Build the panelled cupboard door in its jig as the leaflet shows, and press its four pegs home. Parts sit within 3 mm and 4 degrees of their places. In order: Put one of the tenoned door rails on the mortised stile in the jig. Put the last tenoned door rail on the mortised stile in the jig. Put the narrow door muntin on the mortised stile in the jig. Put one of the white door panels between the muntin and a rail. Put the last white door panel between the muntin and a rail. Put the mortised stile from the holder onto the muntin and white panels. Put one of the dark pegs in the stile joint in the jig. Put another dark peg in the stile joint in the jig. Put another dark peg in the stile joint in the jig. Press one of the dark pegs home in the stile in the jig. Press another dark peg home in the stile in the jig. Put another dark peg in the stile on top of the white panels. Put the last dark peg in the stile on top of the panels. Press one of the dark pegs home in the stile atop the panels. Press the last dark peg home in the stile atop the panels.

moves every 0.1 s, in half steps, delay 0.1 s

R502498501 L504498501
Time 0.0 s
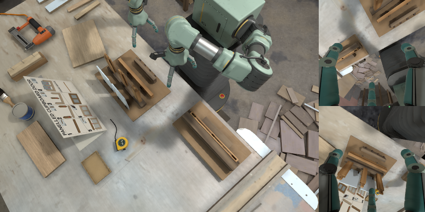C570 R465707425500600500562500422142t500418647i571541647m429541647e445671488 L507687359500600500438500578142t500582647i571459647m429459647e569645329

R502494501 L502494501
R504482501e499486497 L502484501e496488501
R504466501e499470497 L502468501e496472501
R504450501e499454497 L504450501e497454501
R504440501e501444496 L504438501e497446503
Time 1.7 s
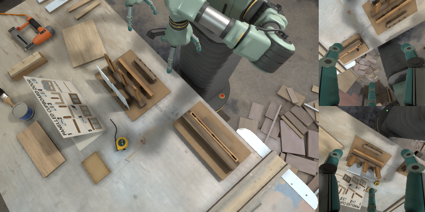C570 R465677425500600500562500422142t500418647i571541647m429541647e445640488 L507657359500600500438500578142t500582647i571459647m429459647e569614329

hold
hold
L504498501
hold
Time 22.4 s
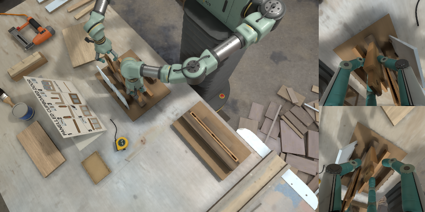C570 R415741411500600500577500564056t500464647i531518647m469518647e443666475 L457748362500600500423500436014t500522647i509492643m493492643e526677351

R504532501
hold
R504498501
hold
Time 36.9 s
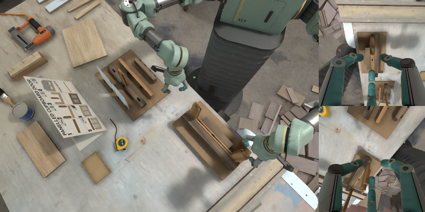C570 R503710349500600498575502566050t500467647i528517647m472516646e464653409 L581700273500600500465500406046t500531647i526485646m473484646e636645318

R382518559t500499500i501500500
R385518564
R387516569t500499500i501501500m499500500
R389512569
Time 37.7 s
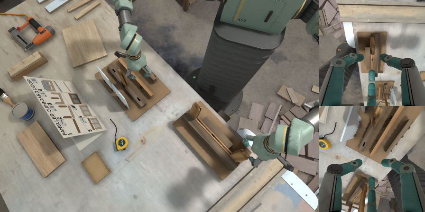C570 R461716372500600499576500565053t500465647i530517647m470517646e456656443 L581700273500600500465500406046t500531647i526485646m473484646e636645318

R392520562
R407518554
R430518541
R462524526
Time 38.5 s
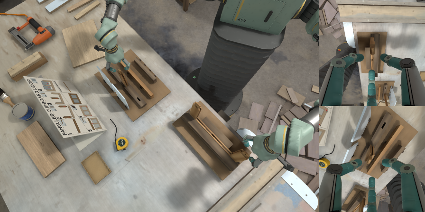C570 R436725386500600499576500564055t500465647i531518647m470518646e457659455 L581700273500600500465500406046t500531647i526485646m473484646e636645318

hold
hold
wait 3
R504494499 L506498502
hold
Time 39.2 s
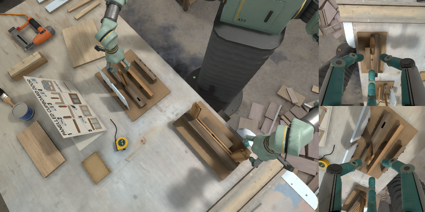C570 R436725386501600499577500564055t500465647i531518647m470518646e457659454 L581700273500600500465500406046t500531647i526485646m473484646e636645318

hold
hold
R502514501
R500532500501500503500
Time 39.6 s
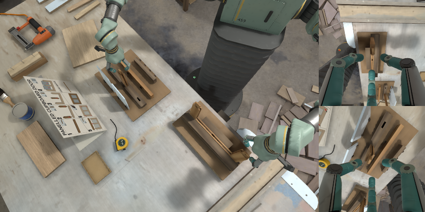C570 R436725386501600499577500564055t500465647i531518647m470518646e457659454 L581700273500600500465500406046t500531647i526485646m473484646e636645318

R500552500
R500562500
R502568501
R502568501
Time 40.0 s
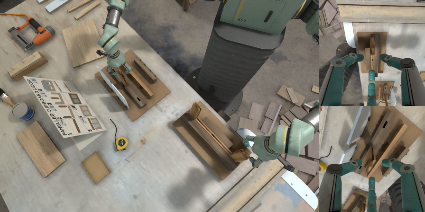C570 R435735386500600500577500564055t500465647i531518647m470518646e457661453 L581700273500600500465500406046t500531647i526485646m473484646e636645318

R503560503
R504550506
R507530504
hold
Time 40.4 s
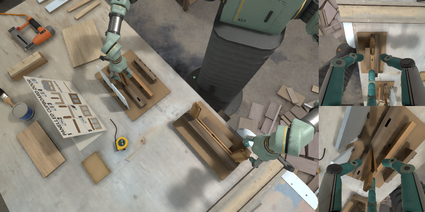C570 R435746386500600500577500564055t500465647i531518647m470518646e457664451 L581700273500600500465500406046t500531647i526485646m473484646e636645318

hold
hold
Rt500505500i496498500m503498500
R501496503i496497500m504498500
Rt500506500i496497500m504498500
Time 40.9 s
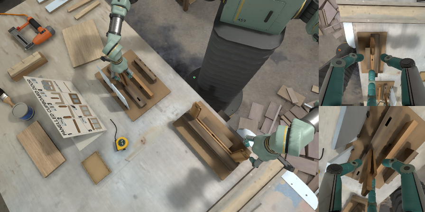C570 R436747386500600500577500564054t500466647i530518647m470518646e457665451 L581700273500600500465500406046t500531647i526485646m473484646e636645318

Rt500506500i496497500m504498500
Rt500506500i496497500m504498500
Rt500506500i495498500m504498500
Rt500506500i495498500m504498500
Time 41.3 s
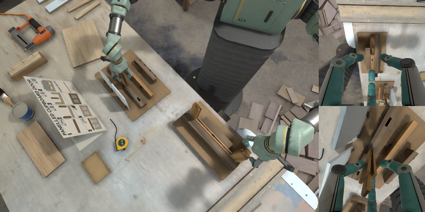C570 R436747386500600500577500564041t500474647i525514647m475515646e457665451 L581700273500600500465500406046t500531647i526485646m473484646e636645318

Rt500505500i495498500m503497500
Rt500506500i496497500m503497500
Rt500506500i498498500m504498500
Rt500502499m501500500
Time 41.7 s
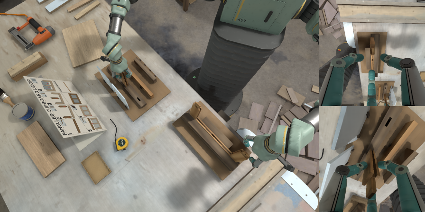C570 R436747386500600500577500564031t500479647i521513647m478513646e457665451 L581700273500600500465500406046t500531647i526485646m473484646e636645318

Rt500507496i490494495m508495496
Rt500513493i482489490m516490491
Rt500518491i477486487m521487488
Rt500518491i485487491m518487490
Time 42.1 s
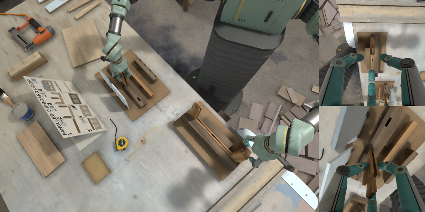C570 R436747386500600500577500564024t500481647i515512645m481512645e457665451 L581700273500600500465500406046t500531647i526485646m473484646e636645318

Rt500520490i492487494m509488494
R504492501t500518491i497487495m503488496 L507496504
R504478501i491488492m509489493 L520498511
R504458501 L538498519
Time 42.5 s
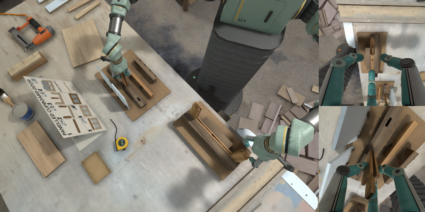C570 R436747386499600500577501564016t500481647i508511643m491511642e457665451 L581700273500600500465500406046t500531647i526485646m473484646e636645318

R506436502 L562498528500498500500
R513422498e497474501 L583494537
R535418484i492488493m507489494 L600492543
R557422466 L607492545
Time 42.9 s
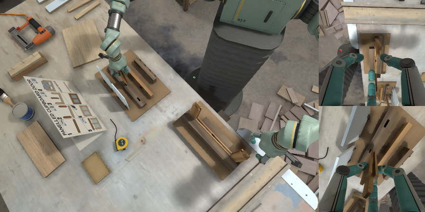C570 R436738386499600500577501564014t500480647i507511642m492511641e457662453 L590700277500600500465500406046t500531647i526485646m473484646e649645317

R579428450503498499500 L608496543
R591434439 L598498540
R598438437 L576498533
R600440438 L553496525501500498500
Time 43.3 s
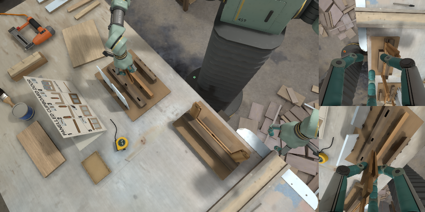C570 R448725378500600500577500564014t500480647i507511642m492511642e456659448 L609699284500600500465499406046t500531647i526485646m473484646e670645320

R597440439501500498500 L529496516
R594438436 L514496509
R590438435
R590438436
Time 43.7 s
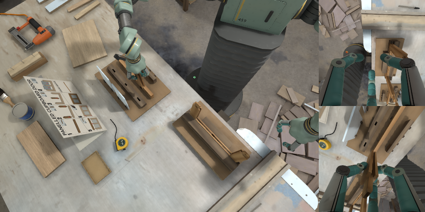C570 R465715366500600501577499564014t500480647i507511642m492511642e457655436 L615699287500600500465500406046t500531647i526485646m473484646e677645322

R591436439i493488494m506489495
R596434443501500498500e526460412
R599434441e532460407
R601436440 Le491512495
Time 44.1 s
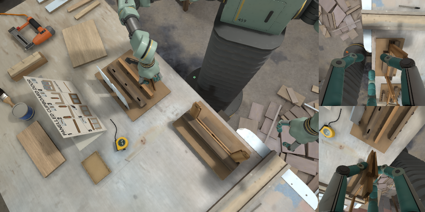C570 R481704355501600501576499564014t500480647i507511642m492511642e460650422 L615699287500600500466500406046t500531647i526485646m473484646e677645322

R600440438
R597444434t500519490i494487494m505489495
R595442434501502498500
R596440436
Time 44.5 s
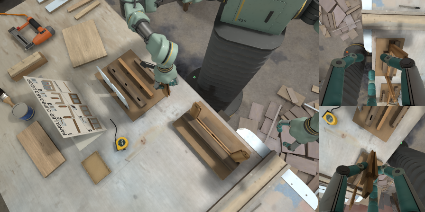C570 R498693343501600501577498564014t500480647i507511642m492511642e467644405 L616699287500600500465500406046t500531647i526485646m473484646e677646321

R598442437
R598446437500500500500
R601454436
R606464433
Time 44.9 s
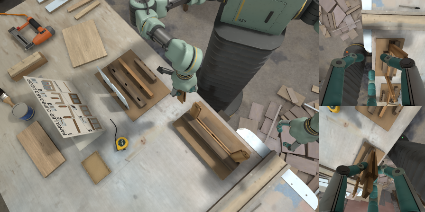C570 R516683331502600502577497564014t500480647i507511642m492510642e479637389 L616699287500600500465500406046t500531647i526485646m473484646e677646321

R608474432501500498500
R608484432
R604492431
R602502432i495486495m505488495
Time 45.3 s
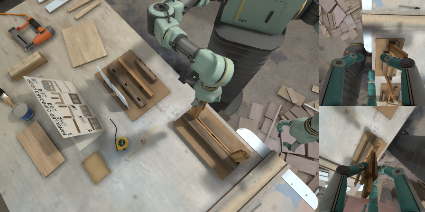C570 R535678318502600503577496564014t500480647i507511642m492510642e496632375 L616699287500600500465500406046t500531647i526485646m473484646e677646321

R597522434
R589546440
R567576456
R543598472
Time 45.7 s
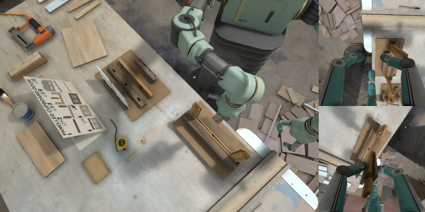C570 R552682305502600503577496564014t500480647i506510642m492510642e515634363 L616699287500600500465500406046t500531647i526485646m473484646e677646321

R520618490
R509626499
R503626505e500594487
R501618504e501592492
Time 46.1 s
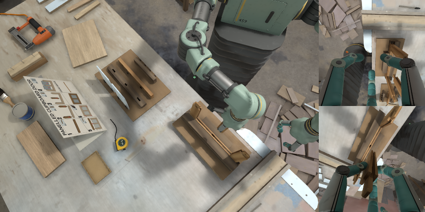C570 R559702301502600503577496564014t500480647i506510642m492510642e519647359 L616699287500600500466500406046t500531647i526485646m473484646e677646321

R502596507t500520490i496486495m504488496
R500568506
R500536506
R499514504500500500500
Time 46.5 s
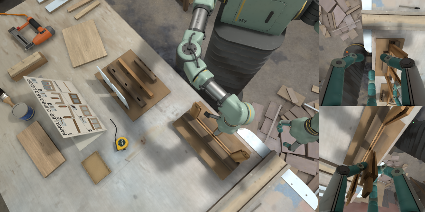C570 R559719301502600503577496564014t500480647i507510642m492510642e518660359 L616699287500600500465500406046t500531647i526485646m473484646e677646321

hold
hold
hold
hold
hold
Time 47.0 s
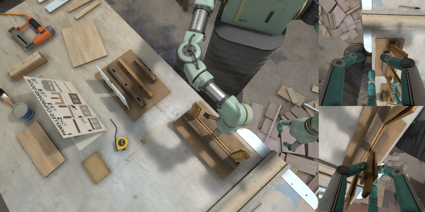C570 R559723301502600503577496564014t500480647i507510642m492510642e518662359 L616699287500600500465500406046t500531647i526485646m473484646e677646321

R496498505 L497496503
R494498506 L494496504
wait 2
Ri497486495m503487496
hold
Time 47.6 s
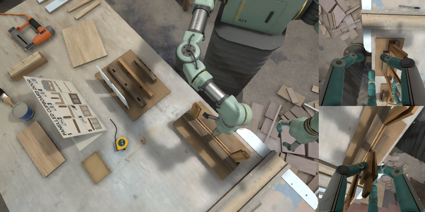C570 R558723301502600503577496564014t500480647i507510642m492510642e518662359 L615699287500600500466500406046t500531647i526485646m473484646e677646321

hold
R500496506497500503500
R499496508492498506500
R498494508491498508500
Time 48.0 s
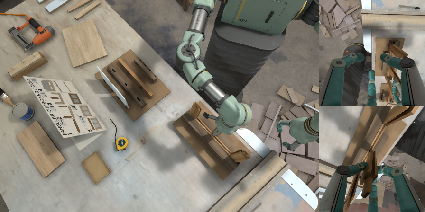C570 R558723301502600503577497564014t500480647i507510642m492510642e518662359 L615699287500600500465500406046t500531647i526485646m473484646e677646321

R496496507491498508500
R496496505
R498498506497500503500
hold
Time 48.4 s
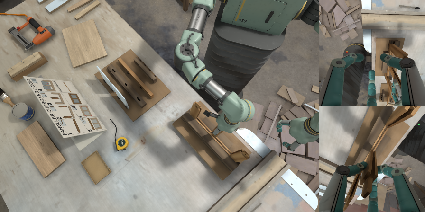C570 R558723301498600498576503565014t500480647i507510642m492510642e516661359 L615699287500600500465500406046t500531647i526485646m473484646e677646321

hold
hold
R499502504
R499506504
R499508504
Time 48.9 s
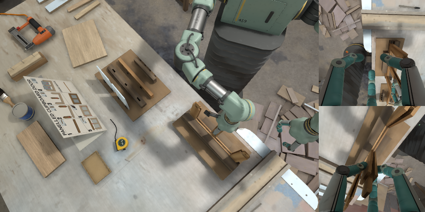C570 R558723302497600497576504565014t500480647i507510642m492510642e516661359 L615699287500600500465500406046t500531647i526485646m473484646e677646321

hold
Rt500521489i498486495m502487495
hold
hold
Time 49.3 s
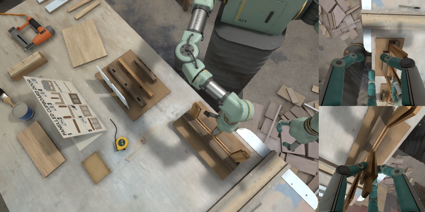C570 R558724302497600498576504565014t500480647i507510642m492510642e516662359 L615699287500600500465500406046t500531647i526485646m473484646e677646321

R499498502
hold
hold
R499498504
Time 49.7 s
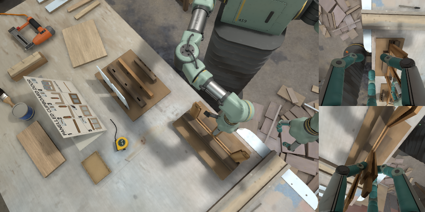C570 R558724301497600498576504565014t500479647i507510642m492509642e517662359 L615699287500600500465500406046t500531647i526485646m473484646e677646321

Ri498486496m501487496
hold
hold
R499498504
R499502504
